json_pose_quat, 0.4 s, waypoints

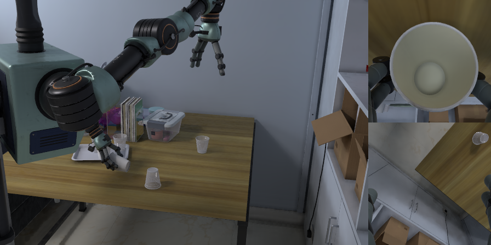R 623 9 564, 0 0 -100, 0 100 0, 126, tips 0 -75 146, 12 74 147, -12 74 147. L 495 466 62, 37 -49 -79, 80 60 1, 59, tips 0 42 145, 12 -35 146, -12 -34 146. Camera -225 -1078 851, 54 77 -33, 82 -56 2
{"right": {"position": [0.623, 0.009, 0.564], "rotation": [0.001, 0.000, -1.000, 0.001], "gripper": 0.126, "thumb": [0.000, -0.075, 0.146], "index": [0.012, 0.074, 0.147], "middle": [-0.012, 0.074, 0.147]}, "left": {"position": [0.495, 0.466, 0.062], "rotation": [0.292, 0.427, 0.844, -0.141], "gripper": 0.059, "thumb": [0.000, 0.042, 0.145], "index": [0.012, -0.035, 0.146], "middle": [-0.012, -0.034, 0.146]}}

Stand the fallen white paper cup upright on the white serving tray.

{"right": {"position": [0.623, 0.008, 0.564]}, "left": {"position": [0.492, 0.468, 0.078], "rotation": [0.306, 0.468, 0.821, -0.116], "gripper": 0.044, "thumb": [0.000, 0.037, 0.145], "index": [0.012, -0.032, 0.146], "middle": [-0.012, -0.030, 0.146]}}
